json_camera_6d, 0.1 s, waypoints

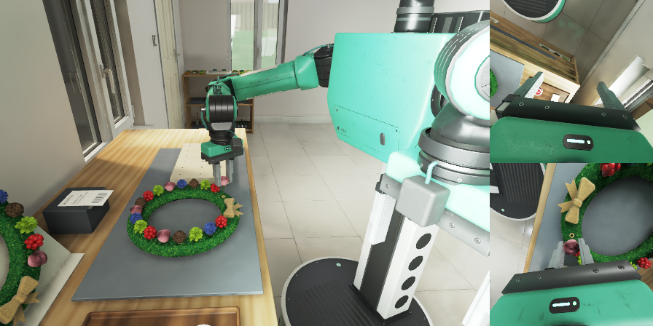R -62 49 802, 0 90 43, -80 26 -55, 28. L 191 115 303, 0 90 43, 35 40 -84, 110. Base. Camera 485, 1 -90 -43
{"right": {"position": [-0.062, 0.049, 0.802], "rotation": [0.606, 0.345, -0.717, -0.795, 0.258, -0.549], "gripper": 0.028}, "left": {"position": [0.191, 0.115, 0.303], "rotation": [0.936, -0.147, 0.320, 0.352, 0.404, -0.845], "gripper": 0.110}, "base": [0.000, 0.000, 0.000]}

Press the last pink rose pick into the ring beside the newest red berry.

{"right": {"position": [-0.062, 0.053, 0.805], "rotation": [0.607, 0.339, -0.718, -0.795, 0.259, -0.549], "gripper": 0.000}, "left": {"position": [0.191, 0.114, 0.304], "rotation": [0.936, -0.146, 0.320, 0.352, 0.403, -0.845], "gripper": 0.110}, "base": [0.000, 0.000, 0.001]}
